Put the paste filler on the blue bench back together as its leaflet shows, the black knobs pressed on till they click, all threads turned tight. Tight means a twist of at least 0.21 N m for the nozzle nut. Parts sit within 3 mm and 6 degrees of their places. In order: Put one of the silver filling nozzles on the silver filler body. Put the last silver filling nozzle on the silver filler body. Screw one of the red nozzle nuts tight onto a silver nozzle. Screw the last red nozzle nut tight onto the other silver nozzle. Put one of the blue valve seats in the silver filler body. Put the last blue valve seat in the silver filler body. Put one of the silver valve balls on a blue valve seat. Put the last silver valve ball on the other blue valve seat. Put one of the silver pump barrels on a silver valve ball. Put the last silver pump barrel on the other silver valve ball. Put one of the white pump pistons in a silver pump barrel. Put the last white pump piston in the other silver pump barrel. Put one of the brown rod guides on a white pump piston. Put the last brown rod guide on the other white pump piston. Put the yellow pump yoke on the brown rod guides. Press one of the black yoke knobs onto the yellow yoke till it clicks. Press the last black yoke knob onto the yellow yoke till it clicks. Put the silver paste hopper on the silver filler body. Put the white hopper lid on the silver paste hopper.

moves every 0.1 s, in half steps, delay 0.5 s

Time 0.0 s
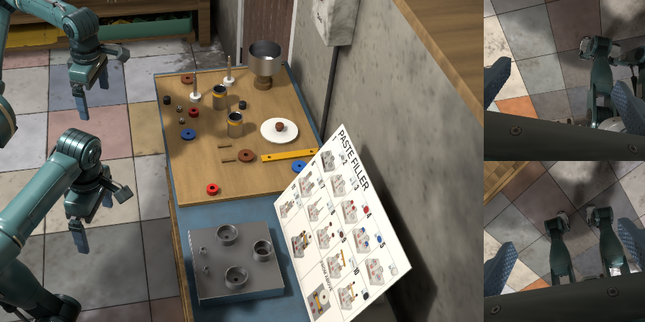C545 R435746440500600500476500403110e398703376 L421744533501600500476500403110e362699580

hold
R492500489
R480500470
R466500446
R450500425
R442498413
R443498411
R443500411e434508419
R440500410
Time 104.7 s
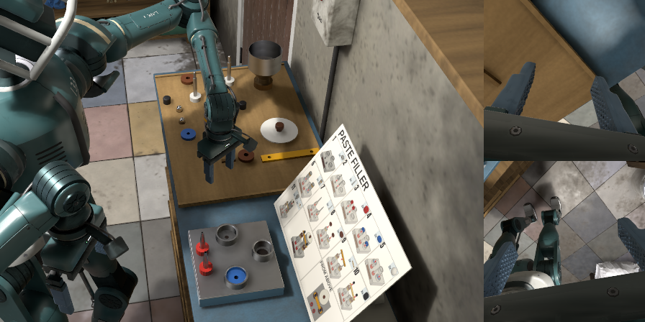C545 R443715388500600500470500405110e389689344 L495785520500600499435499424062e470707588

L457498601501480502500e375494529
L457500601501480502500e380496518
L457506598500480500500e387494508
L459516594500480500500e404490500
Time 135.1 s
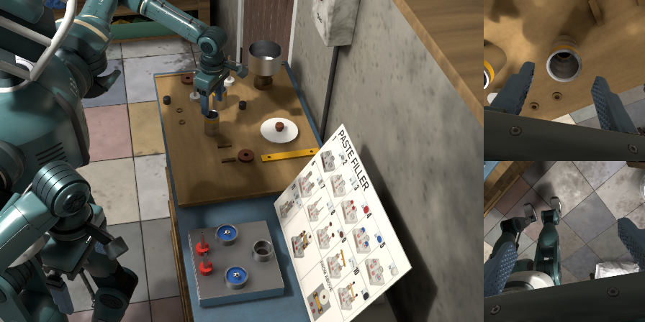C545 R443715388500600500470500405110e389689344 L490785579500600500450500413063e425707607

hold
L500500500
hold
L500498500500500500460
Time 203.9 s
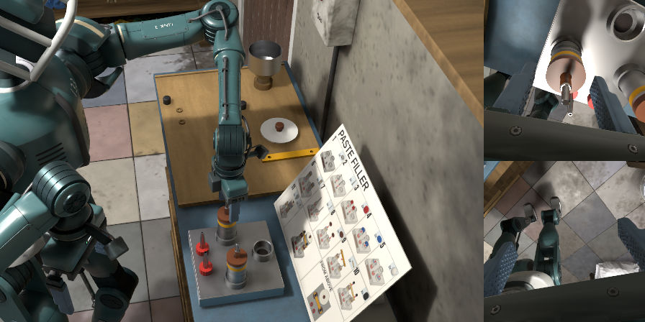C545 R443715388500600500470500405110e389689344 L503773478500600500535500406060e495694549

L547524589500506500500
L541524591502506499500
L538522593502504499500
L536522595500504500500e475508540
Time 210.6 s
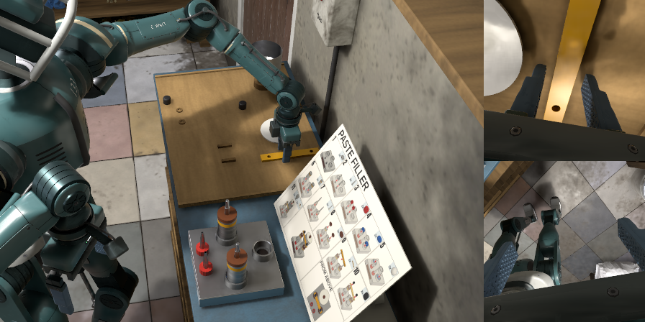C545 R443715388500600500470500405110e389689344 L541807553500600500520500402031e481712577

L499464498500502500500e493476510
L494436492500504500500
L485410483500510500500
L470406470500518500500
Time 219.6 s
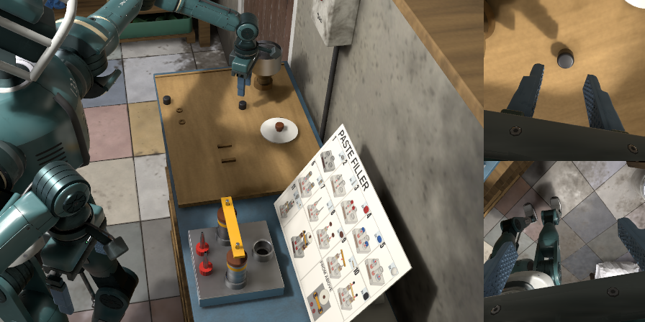C545 R443715388500600500470500405110e389689344 L514791607500600500466501406044e444707603

L500522500
hold
hold
hold
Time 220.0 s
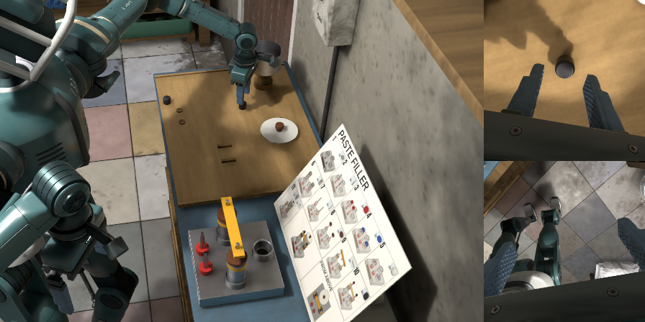C545 R443715388500600500470500405110e389689344 L514801607500600500466500406044e450708601

L500500500500500500460
L500500500500500500460
L500500500500500500462
hold
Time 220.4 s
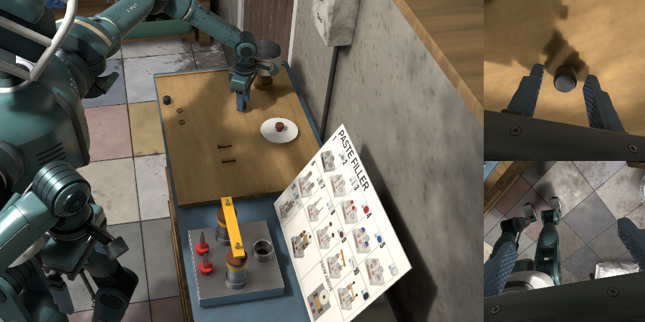C545 R443715388500600500470500405110e389689344 L514805607500600500466500406044e452708600

hold
hold
L500492493
L502478479
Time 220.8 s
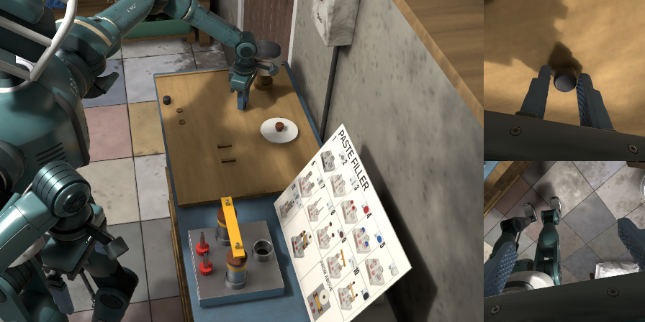C545 R443715388500600500470500405110e389689344 L514805607500600500466500406023e451708600

L503468453
L505468422
L508468403
L511470396
L511470396
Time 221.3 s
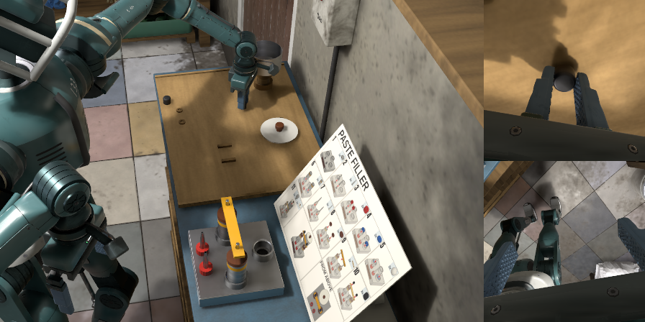C545 R443715388500600500470500405110e389689344 L514803605500600500466500406023e450708601

L508470395
L508470395
L509470397
L508470395e546492479
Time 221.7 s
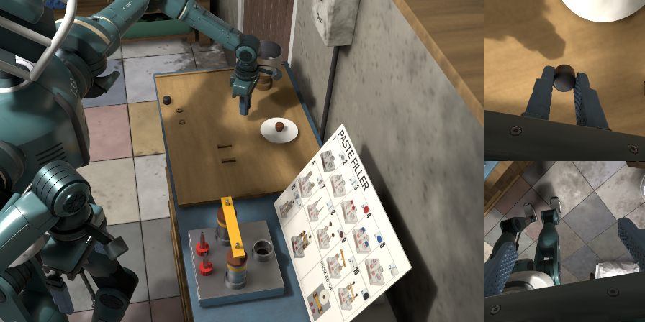C545 R443715388500600500470500405110e389689344 L515796586501600501466501406023e449707601

L508470395e548488475
L506470396e551490468
L505470398e551492465
L502470397e554490458
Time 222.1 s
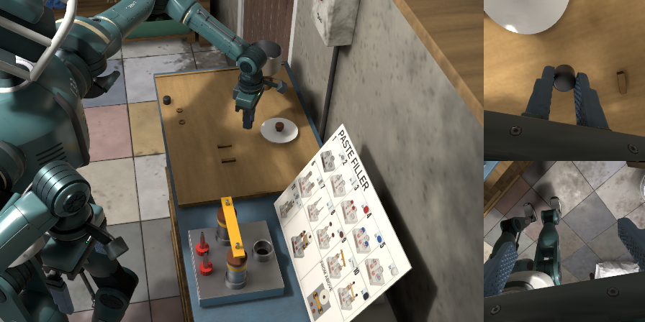C545 R443715388500600500470500405110e389689344 L517790564500600501466501406023e456707598

L499470397e556486452
L498468395
L495470395
L494470396
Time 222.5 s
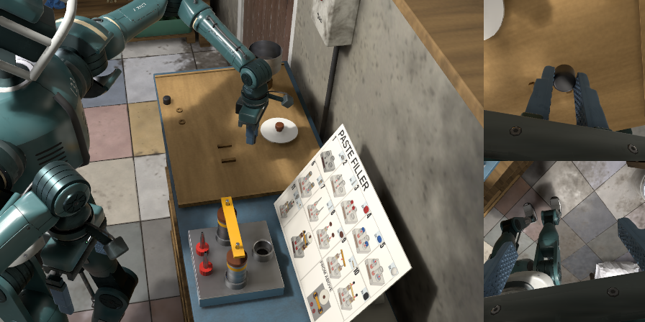C545 R443716388500600500470500405110e389689344 L518783542500600500466500406023e467705591

L492470397
L490470398499500498500e547482429
L488470398
L486468396
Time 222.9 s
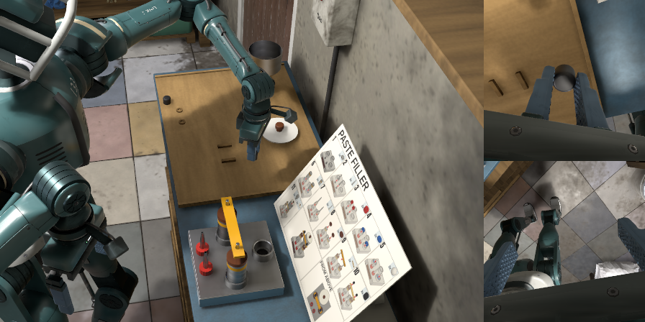C545 R443715388500600500470500405110e389689344 L517777519500600500466500406023e478702581

L486470396
L485470397e531484413
L483470399e525482412
L485468397e519480410
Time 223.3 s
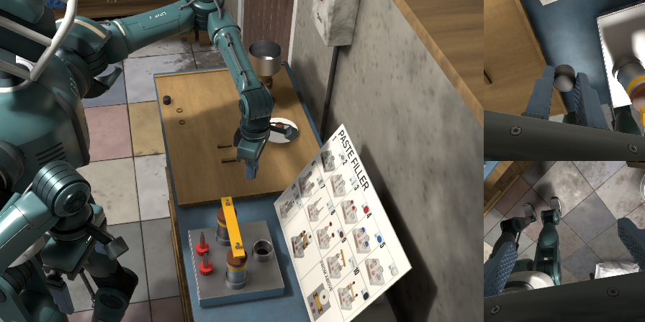C545 R443716388500600500470500405110e389689344 L515770497500600500466500406023e489698566

L484470396
L485474397
L484480396
L487496413499500498500
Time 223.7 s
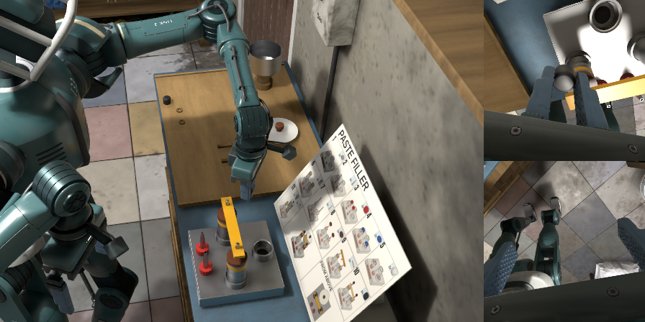C545 R443715388500600500470500405110e389689344 L511764475500600500466500406023e495695548

L491518443
L496526474
L499516491
hold
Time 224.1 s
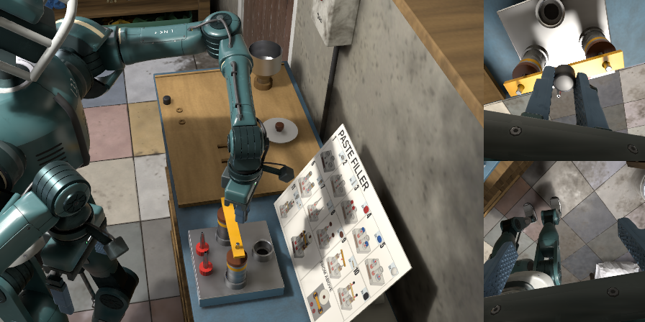C545 R443715388500600500470500405110e389689344 L508758453500600500466500406023e497693527

hold
hold
L501502502
L498506501
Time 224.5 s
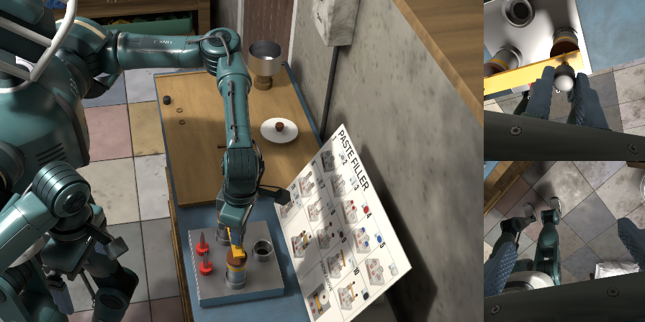C545 R443715388500600500470500405110e389689344 L506762445500600500466500406023e497696519

L497510500
L499512498
L500512500
L501512502
L500512500
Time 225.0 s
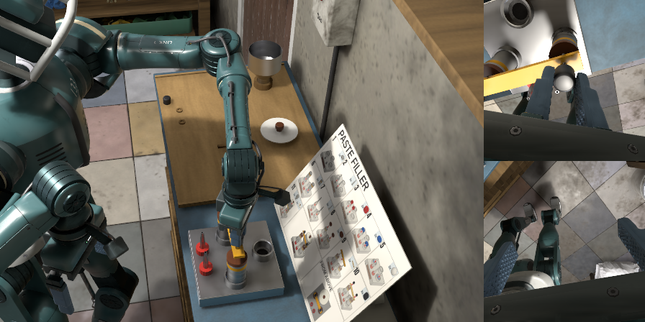C545 R443715388500600500470500405110e389689344 L506762445500600499466500406023e497696519

L500516500
L500512500
L500512500
L500512500
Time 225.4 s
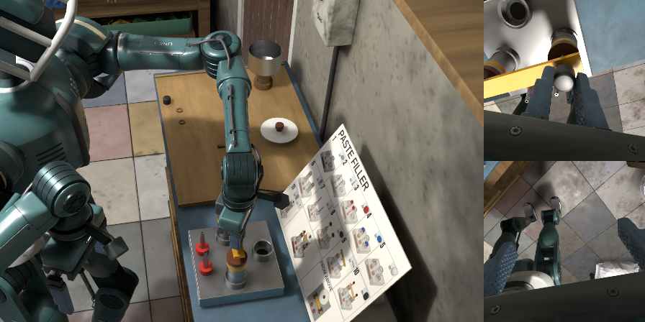C545 R443715388500600500470500405110e389689344 L506764445500600499466500406023e497697519

L500516500
L500520500
L498524501
L498528501
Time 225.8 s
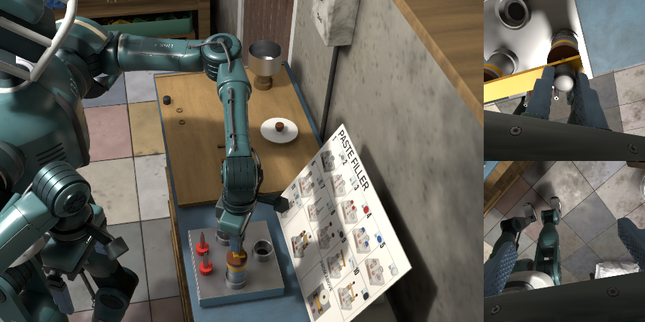C545 R443715388500600500470500405110e389689344 L506767445500600499466500406023e497699519

L498528501
L498526501
L502500499500500500500
hold
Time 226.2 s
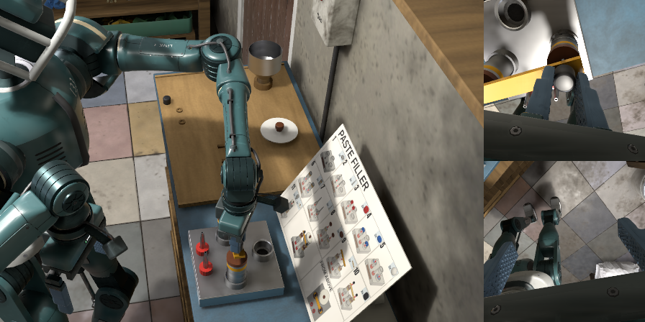C545 R443715388501600500470500405110e389689344 L506767444501600499466499406023e497699519

hold
L500498500
hold
L502498499500500500517
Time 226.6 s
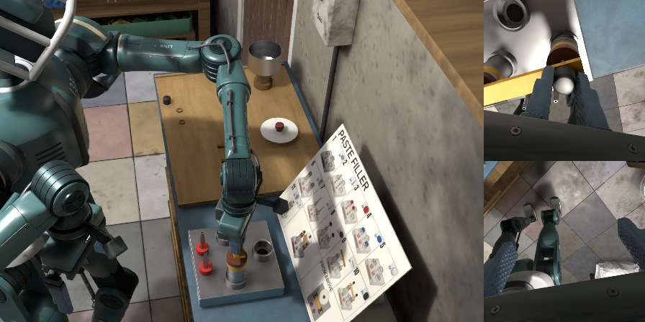C545 R443716388500600500470500405110e389690344 L506768445501600499466500406023e497700519

hold
L500496500
hold
hold
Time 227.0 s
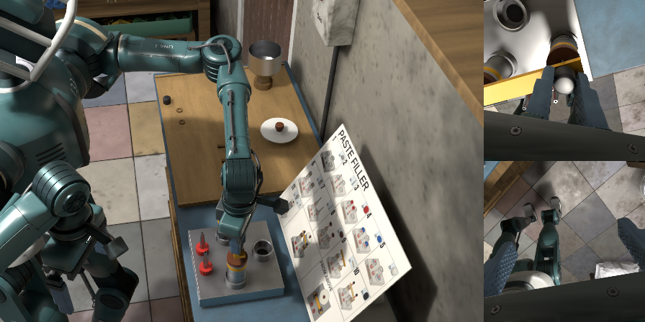C545 R443715388500600500470500405110e389689344 L506768444501600499466499406023e497700519

hold
hold
hold
L500478503
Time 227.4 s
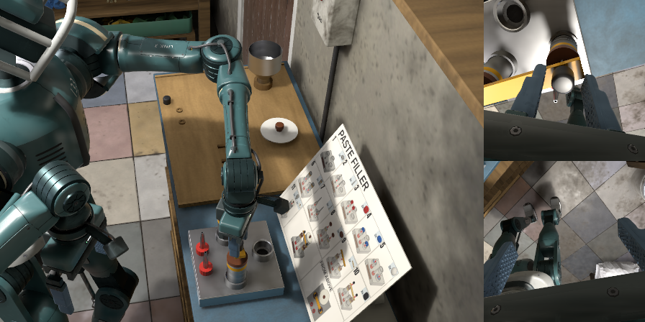C545 R443715388500600500470500405110e389689344 L506768444501600499466499406040e497700519

L497456510
L488444538501498502500
L478448568501498504500
L474470590501498504500e497476588
L471496600501496504504
L467514605504496505500
L467520605504496505500
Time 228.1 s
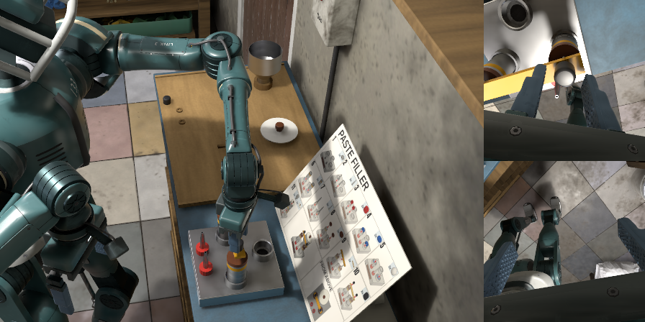C545 R443715388500600500470500405110e389689344 L506762446501600499466499406040e497696523

L469524604
L469524604502498506500
L468522602502498506500e460512595
L468522602502496506500e450510598
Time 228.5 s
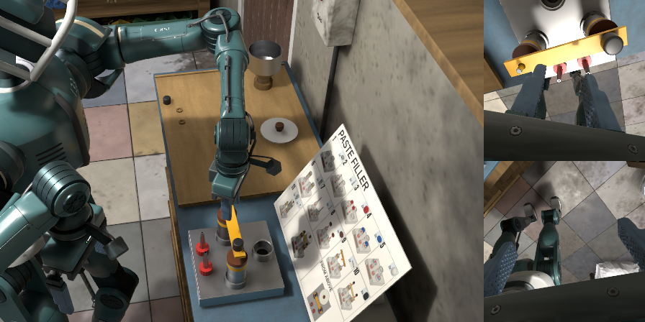C545 R443715388500600500470500405110e389690344 L500757465499600499469499405044e496693543

L468522602501496504500e440514595
L469524604504496505500e433520595
L469522604504498505500e426520586
L468522602502498506500
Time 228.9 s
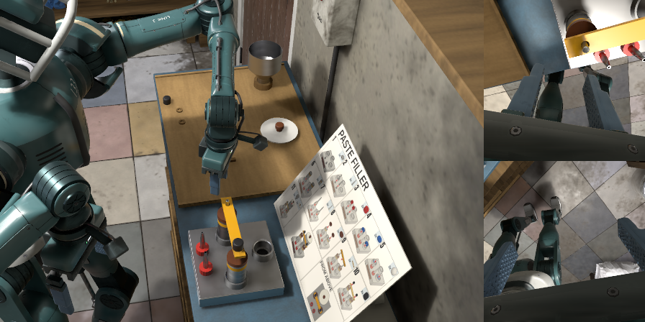C545 R443715388500600500470501405110e389689344 L494761487496600501470499405044e489696564

L468522602501496504500
L468522602502496503500
L470522601502498503500
L470522601501498504500
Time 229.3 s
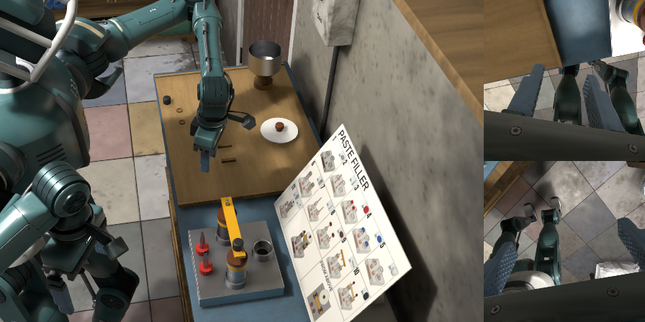C545 R443715388500600500470500405110e389689344 L488766510493600501473499404044e475700584

L470522601502496506500
L470522601e387520525
L470522601502496503500
L471522600501496504500
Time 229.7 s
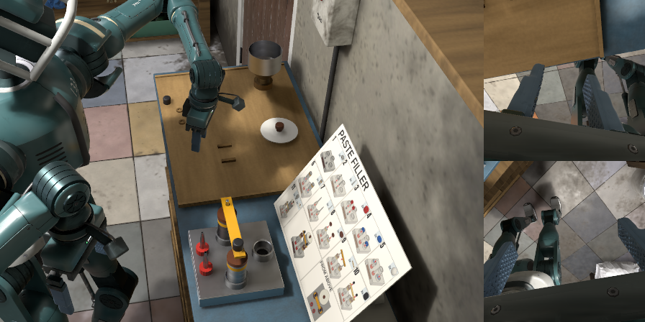C545 R443715388500600500470500405110e389689344 L481771532490600502475499403044e452705600

L471522603
L471522603502498503500e418502495
L470522601504496505500e431502493
L470522601501496504500e441500491
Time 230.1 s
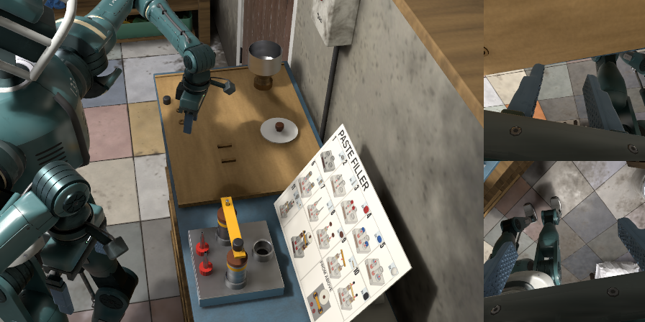C545 R443716388500600500470500405110e389689344 L475776554487599502477499403044e427709606

L471522603501498504500e451498491
L470522601502498503500
L470522601502496503500
L472524597502496503500
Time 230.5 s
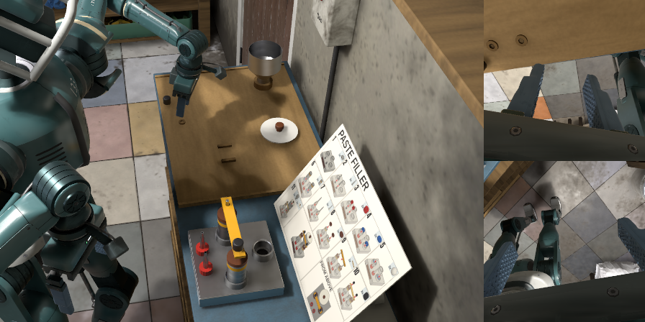C545 R443715388500600500470500405110e389689344 L469780576484599503480499402044e409709606

L478528572502498503500e493506497
L487528547
L494518522
hold
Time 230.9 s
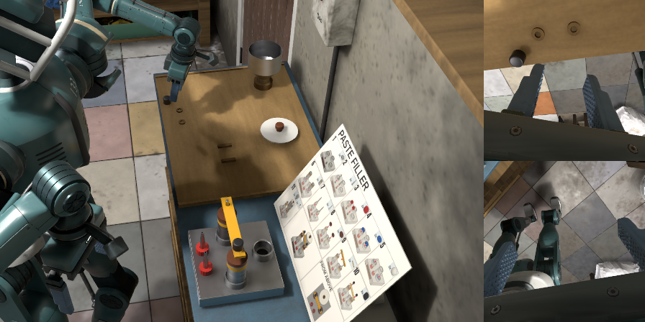C545 R443715388500600500470500405110e389689344 L462785598481598503482499402044e400708604

L502500499
L502500499
hold
hold
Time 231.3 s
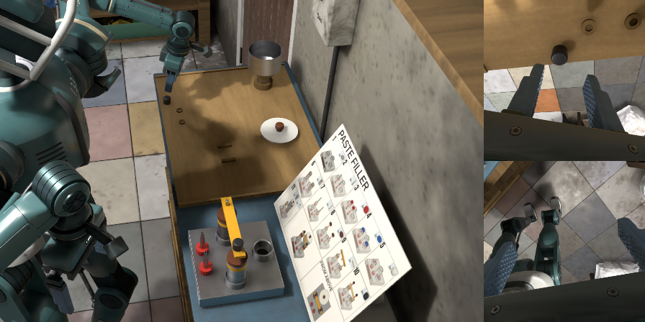C545 R443715388500600500470500405110e389689344 L458790612479598503483500401044e400709604

L498516501
L494532502
L490548503
L490556503
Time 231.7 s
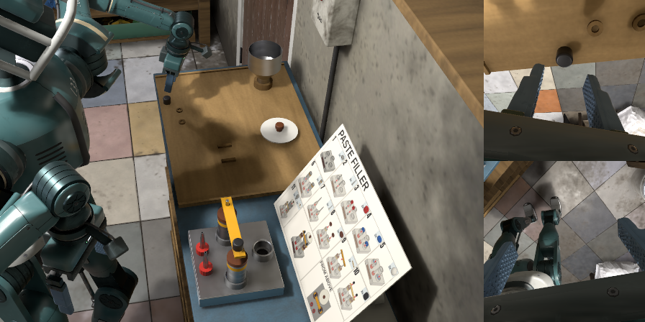C545 R443715388500600500470500405110e389689344 L458791612480598504483500401044e400709604

L490550503
L491538501e508512501
L496522501e502514499
Le500504500
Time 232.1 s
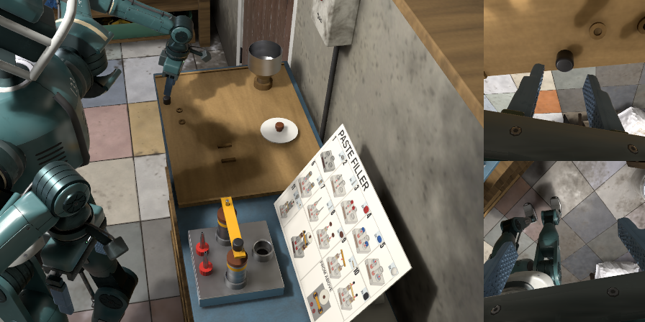C545 R443715388500600500470500405110e389689344 L457797612480598503483500401044e401710604

hold
hold
L500498500500500500460
L500500500500500500460
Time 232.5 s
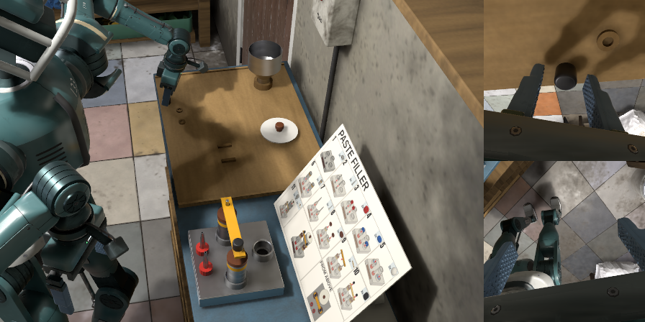C545 R443715388500600500470500405110e389689344 L455805613480598503483500401044e403712604

L500500500500500500460
hold
hold
hold
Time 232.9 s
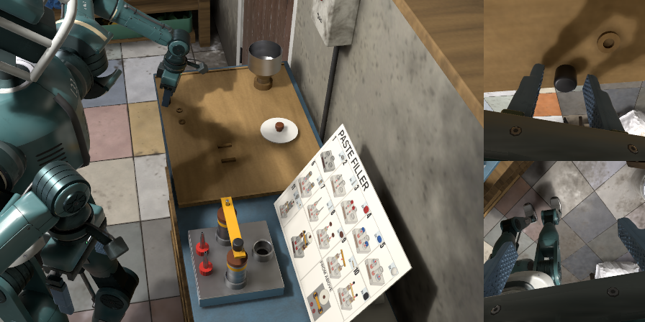C545 R443715388500600500470500405110e389690344 L455805613480598504483500401041e403712604

L500498497
L504484485
L509470469
L521464440e503498500
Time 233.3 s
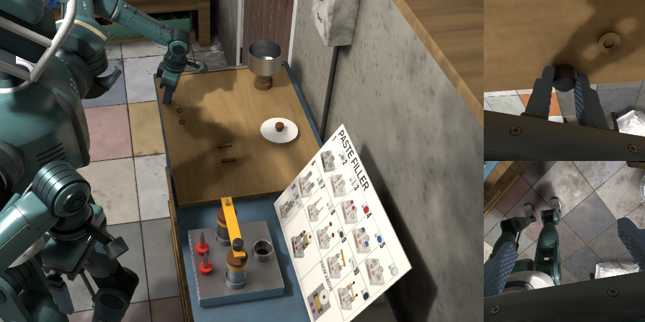C545 R443715388500600500470500405110e389690344 L455805613480598504483500401023e403712604

L529464414e517502503
L534464401e526502506
L533464399e537498507
L533464399e547500508
L533466399e559504507
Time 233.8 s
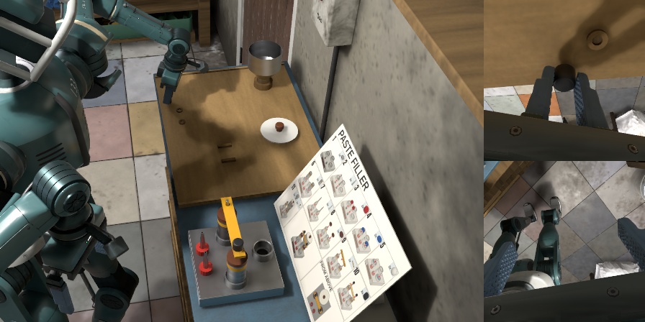C545 R443715388500600500470500405110e389690344 L457801608480598504483500401023e402711604

L533466399e568504505
L534466401e578500502
R500500500 L534464401
L533464399
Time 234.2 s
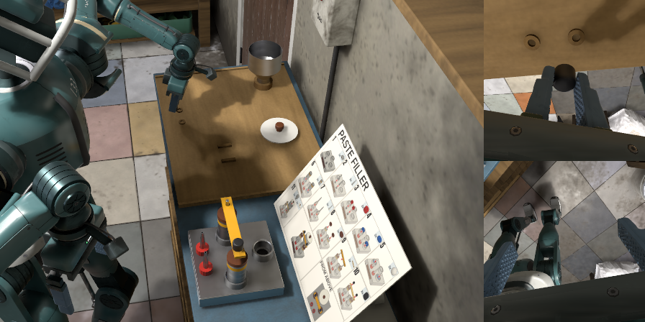C545 R443716388500600500470500405110e389689344 L464794587480598504483501401023e410711606

L533466399
L534466401
L534466401
L536464400
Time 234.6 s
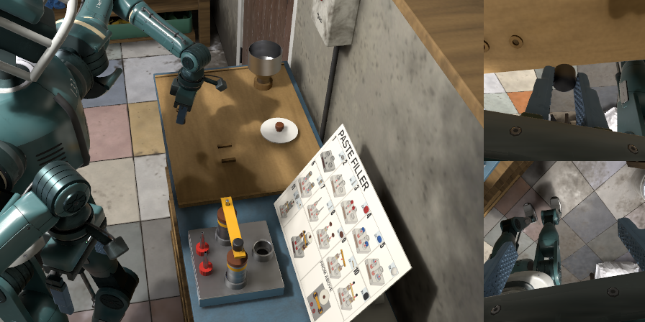C545 R443715388500600500470500405110e389689344 L471786565480598504483500401023e427710606

L535464398
L533466399e599464433
L534466401
L534464401
